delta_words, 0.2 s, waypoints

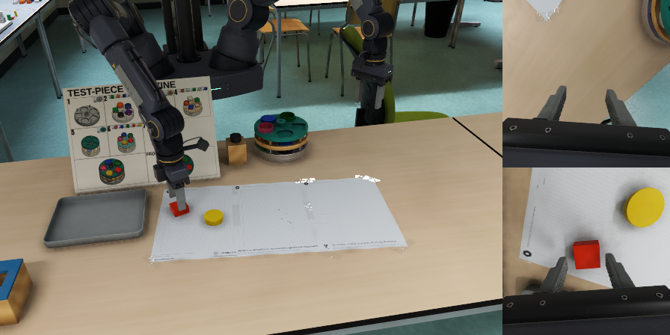R -218 682 940, 0 100 1, 48 1 -87, 55. L 336 545 1227, 0 100 0, -69 0 72, 58. Base. Camera 722, -2 53 85, 100 3 0

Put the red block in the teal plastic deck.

R right 1 down 14 near 1 tipaway 0 open 1 L tipaway 0 B500500500
